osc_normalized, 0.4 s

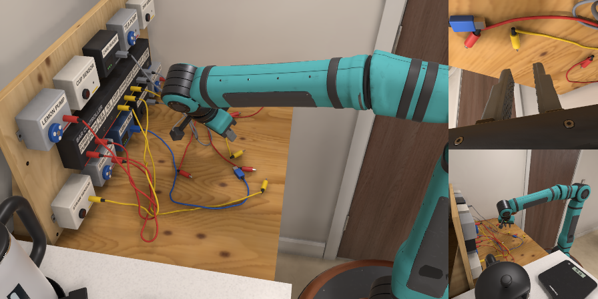R 404 -386 90, -46 -31 -84, 55 -83 0, 24. Camera 555 428 738, -13 -75 -65, -98 18 -1

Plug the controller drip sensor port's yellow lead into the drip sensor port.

[-0.078, -0.029, -0.217, 0.005, -0.002, -0.042, 0.56]
